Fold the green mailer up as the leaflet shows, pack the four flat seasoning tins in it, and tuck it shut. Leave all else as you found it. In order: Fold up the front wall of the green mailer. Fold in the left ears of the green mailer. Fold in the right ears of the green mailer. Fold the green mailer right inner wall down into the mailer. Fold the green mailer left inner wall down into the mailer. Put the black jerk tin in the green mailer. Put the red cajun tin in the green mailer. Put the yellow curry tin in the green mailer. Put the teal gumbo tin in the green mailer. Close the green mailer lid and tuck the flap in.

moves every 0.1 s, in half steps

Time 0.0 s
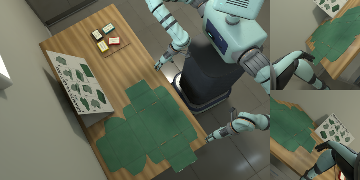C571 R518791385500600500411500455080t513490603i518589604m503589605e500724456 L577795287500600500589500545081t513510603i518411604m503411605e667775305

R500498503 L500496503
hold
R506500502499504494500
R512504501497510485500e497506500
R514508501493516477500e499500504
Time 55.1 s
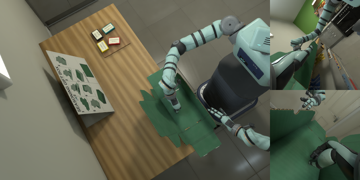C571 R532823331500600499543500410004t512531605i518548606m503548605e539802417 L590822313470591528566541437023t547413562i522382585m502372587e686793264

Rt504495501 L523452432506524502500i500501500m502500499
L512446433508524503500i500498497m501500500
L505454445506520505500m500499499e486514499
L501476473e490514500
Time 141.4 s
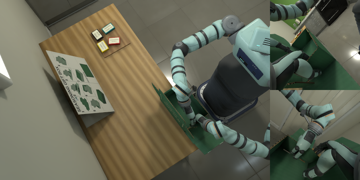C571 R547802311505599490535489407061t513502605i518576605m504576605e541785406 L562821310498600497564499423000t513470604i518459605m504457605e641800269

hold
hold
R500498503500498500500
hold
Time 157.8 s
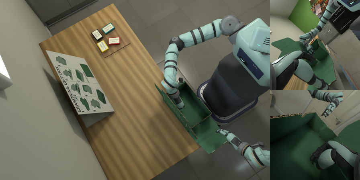C571 R537824333500600499548499412000t509538601i517539602m503543603e537797422 L593806284477595522568532434075t513504605i517417606m503417605e685796264

L556510429518484522500e570544527
L552528437520484523500
L549538442520484523500
L542552454518482522500
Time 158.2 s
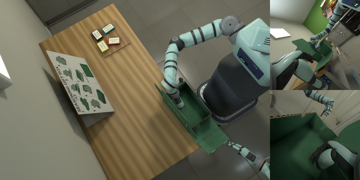C571 R537824333500600499548499412000t509538601i517539602m503543603e537797422 L604810270457585532567553449075t513504605i517417606m503417605e699808271

L532564472518482522500
L516572492514486521500
L503578510511488519500
L496582518511488519500
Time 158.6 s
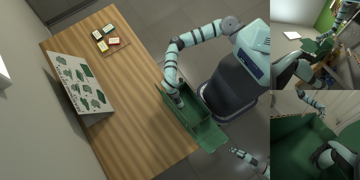C571 R537824333500600499548499412000t509538601i517539602m503543603e537797422 L608826267440572535562569463075t513504605i517417606m503417605e703826283

L495578519510490516500
L497548513505494509500
hold
hold
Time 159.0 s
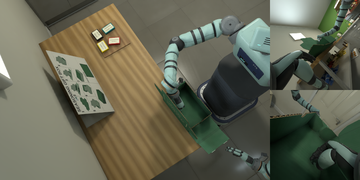C571 R537824333500600499548499412000t509538601i517539602m503543603e537797422 L607837270433565535558576470075t513504605i517417606m503417605e703836292

L499498502
hold
hold
L480496522
L461494543
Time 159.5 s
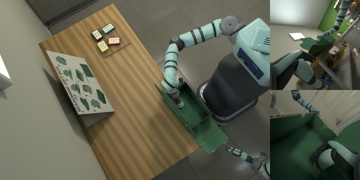C571 R537824333500600499548499412000t509538601i517539602m503543602e537797422 L606837272433565535558576469075t513504605i517417606m503417605e702837292

L460484545
L469472536
L481454521
L489440507500500497500
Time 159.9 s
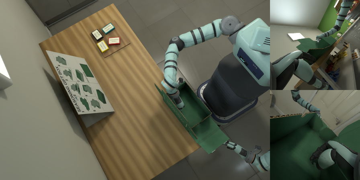C571 R537824333500600499548499412000t509538601i517539602m503543603e537797422 L599831279433566535558575469075t513504605i517417606m503417605e700837291

L489436507
L486438512
L481438518500500500500
L477440523498502499500
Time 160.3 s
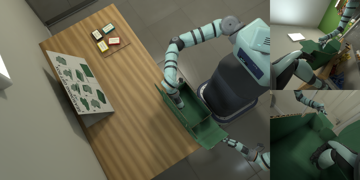C571 R537824333500600499548499412000t509538601i517539602m503543603e537797422 L596817281434567534559574469075t513504605i517417606m503417605e699831285

L476442527498504496500
L474444530497506495500
L470446535495510493500
L466448540495514491500
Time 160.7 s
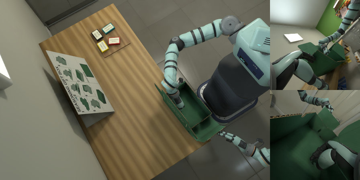C571 R537824333500600499548499412000t509538601i517539602m503543603e537797422 L590806288439571536561571464074t513504605i517418606m503417605e693822276

L463454544495516491500i501498499
L458460546493516489500
L453466550491516488500
L449472552491516488500i500497499
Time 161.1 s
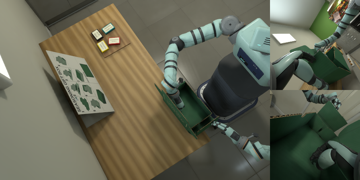C571 R537824333500600499548499412000t509538601i517539602m503543603e537797422 L583798297449577538562564454074t513504605i518418605m503417605e681810267

L447480548487518484500
L447490545482520481500
L448504540479520481500
L450516534478520480500
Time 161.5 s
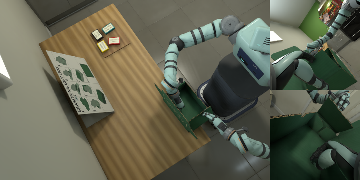C571 R537824333500600499548499412000t509538601i517539602m503543603e537797422 L571796308467588534561548437076t513504605i518416605m503417605e661800264

L461524530476516479500
L472530526475512480500i500501501
L480536520473510479500
L487540513473508479500i500502501
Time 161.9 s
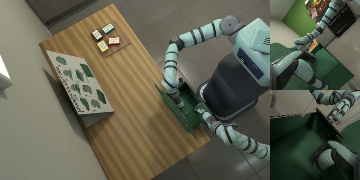C571 R537824333500600499548499412000t509538601i517539602m503543603e537797422 L565803313486597519559524423076t513504605i518416605m503417605e647794266

L495544506474504482500
L502546497475502483500i500501500
L509546489481500485500
L512540484487500490500
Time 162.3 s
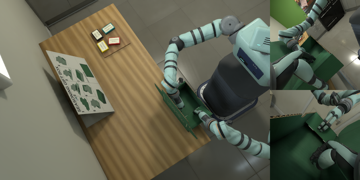C571 R537824333500600499548499412000t509538601i517539602m503543603e537797422 L565813312498600502559503419075t513504605i518417605m503416605e643791267

L509524489494500495500
hold
Lm501501501
Li500501500
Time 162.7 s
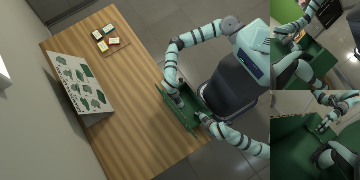C571 R537824333500600499548499412000t509538601i517539602m503543603e537797422 L566816310500600500559500419076t513504605i518416605m503416605e644792267

L498500499497498500500t500498500m500501500
L493502502498492503500t500496500m500499500
L489502504496486505500
L493500502496488505500t500496500
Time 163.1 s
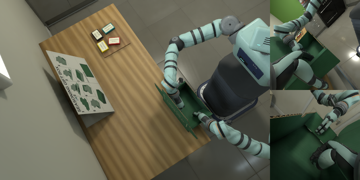C571 R537824333500600499548499412000t509538601i517539602m503543603e537797422 L565817310498600498564499423073t513501605i518416605m504415605e644792266

L497500500t500496500
hold
Lt500497500
Lt500497500
Lt500496500
hold
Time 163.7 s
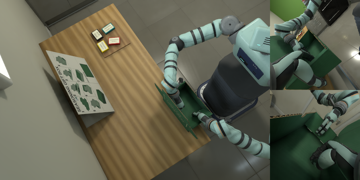C571 R537824333500600499548499412000t509538601i517539602m503543603e537797422 L565817310497600497565500424066t513494605i518416605m504414605e644792266

Lt500497500
Lt500497500
Lt500497500
L500504500498500496500t500497500
L500510500t500497500
L500510500497500498500
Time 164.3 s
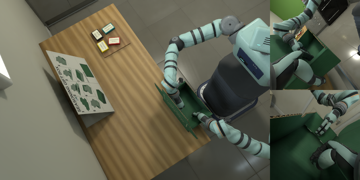C571 R537824333500600499548499412000t509538601i517539602m503543603e537797422 L565818310499600497565498424063t513490605i518416605m504414605e644792267

L500508500495500496500t499497500
hold
Lt500497500
hold
Lt500498500
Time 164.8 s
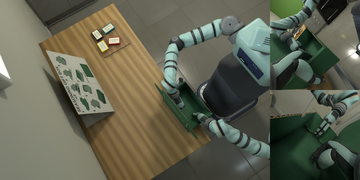C571 R537824333500600499548499412000t509538601i517539602m503543603e537797422 L565819310500600495565496424059t513486605i518416605m504414605e643792267

Lt500498500
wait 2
L497500500t500498500
L496500502
L498500503t500498500
Lt500498500
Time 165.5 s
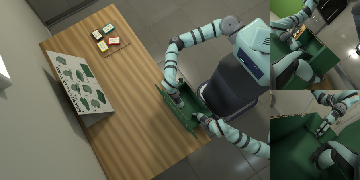C571 R537824333500600499548499412000t509538601i517539602m503543603e537797422 L565819310500600495565496424056t513484605i518416605m504414605e643792267

Lt500498500
Lt500498500
Lt500498500
Lt500498500
Lt500497500
hold
Lt500497500
Lt500497500
L499500502
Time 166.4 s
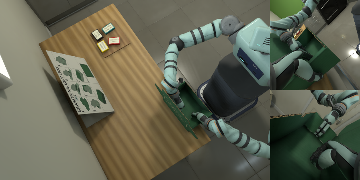C571 R537824333500600499548499412000t509538601i517539602m503543603e537797422 L565819310500600495565496424051t513478605i518416605m504414605e643792267

L496500505t499497500
L495498506t500498499i500504501
Lt502481493i499515502m500507500
Lt504465484i499526501m500514500
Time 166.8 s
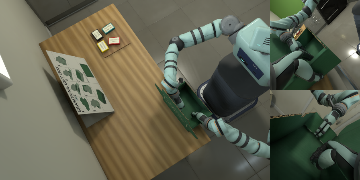C571 R537824333500600499548499412000t509538601i517539602m503543603e537797422 L564819311500600495565496424051t513480605i518418605m504415606e642792267

Lt506458477i499530498m500516499
Li500521498m500511500
L494496511t505457474i500519493m500514497
Lt505458475
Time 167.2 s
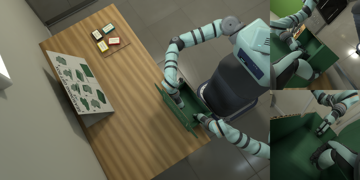C571 R537824333500600500548500412000t509536601i517539602m503543603e537797422 L565820310500600494565496424024t514470603i517436607m504431605e643792267

Rm500501501 Lt505461477i500522492
hold
Li499516495m500501500
Lt504464477i499515495m500504500
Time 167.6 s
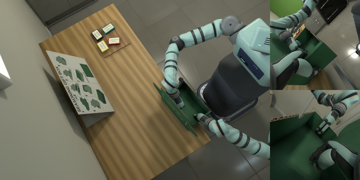C571 R537824334500600500548500412000t509535601i517539602m504543603e537797422 L565820310500600494565495424006t515462602i518446603m504440603e642793267

hold
L491500508t504464476i500515494
L490504510
Rt505504500 L493506509t504464474
